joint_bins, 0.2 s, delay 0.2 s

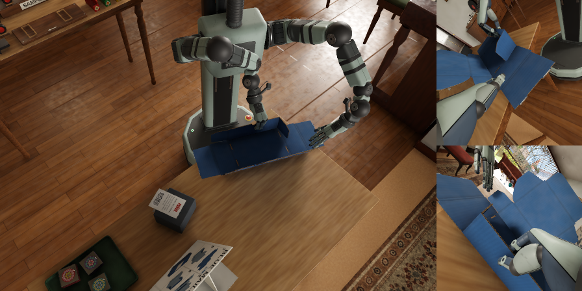R joints 131 -10 66 128 70 17 42, 387 28 832, 9 0 -100, 99 7 9, 0, tips 13 31 104, 18 40 105, 3 40 105, -10 39 101. L joints 128 19 -12 81 -36 -49 -85, 514 292 817, 0 18 -98, -2 98 18, 25, tips 46 -87 63, 23 -120 81, 3 -129 86, -15 -122 81. Torso joints 605. Base. Camera 1161 -399 2017, -52 16 -84, 28 96 1

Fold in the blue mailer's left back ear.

128 128 128 128 128 128 128 0 128 128 128 128 128 128 128 128 128 128 128 128 103 136 156 90 128 108 135 79 128 128 128 128 128 128 128 128 128 128 128 128 128 128 128 128
